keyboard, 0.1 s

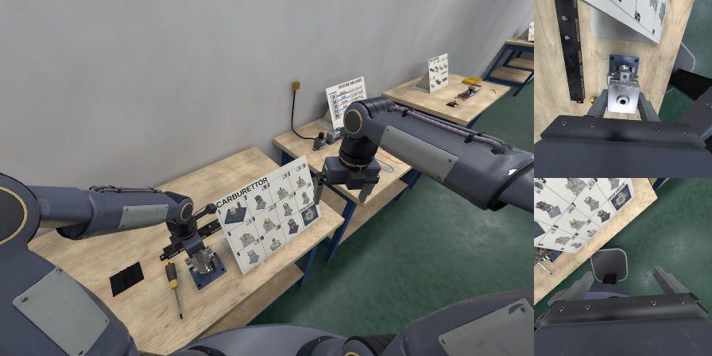R 188 402 349, 0 100 0, 100 0 6, 110. L -223 615 311, 1 100 0, 61 0 -80, 51. Base. Camera 771, 0 69 73, 100 0 0

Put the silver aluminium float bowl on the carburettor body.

L> f1 x10
